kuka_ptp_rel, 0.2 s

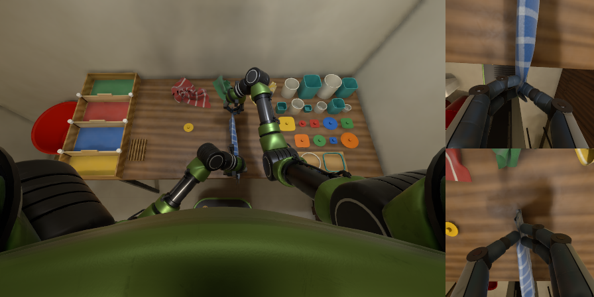R joints -9 22 77 42 -90 103, 597 -56 127, -1 5 -100, 0 -100 -5, 0, tips 0 -8 143, 12 9 146, -12 8 145. L joints -43 -17 122 33 -72 132, 282 -57 131, 0 -10 -99, 0 -99 10, 0, tips 0 8 144, 12 -7 145, -12 -8 145. Torso joints 726. Base. Head 0 69. Camera 97 -5 905, 36 0 -93, 0 -100 0

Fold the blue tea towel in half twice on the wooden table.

R: PTP_REL {A1 0.27, A2 0.52, A3 -1.15, A4 0.17, A5 0.18, A6 -0.49}
L: PTP_REL {A1 0.23, A2 0.60, A3 -0.61, A4 0.14, A5 -0.28, A6 -0.07}
L: GRIP(0.1)
SET_base({forward -0.9, left 0.5, turn_left 0.02})
